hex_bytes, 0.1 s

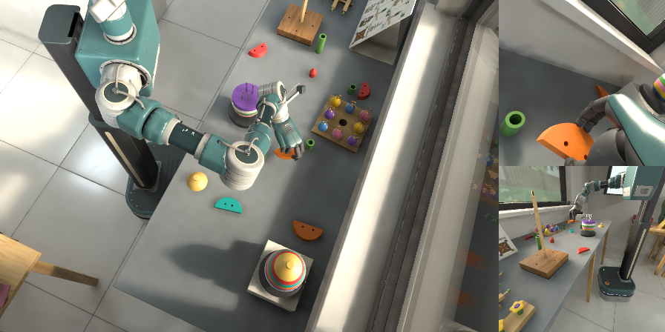R 184 1175 545, 6 99 -10, 53 -11 -84, 43, tips 16 18 124, 24 76 125, 7 76 126, -10 43 56, -22 42 51. Base. Camera 2061, 3 93 38, 100 -4 0

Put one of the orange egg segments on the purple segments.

8077AF7F57FB81E76CB4A800800800800800800800800800800800800800800800800800800
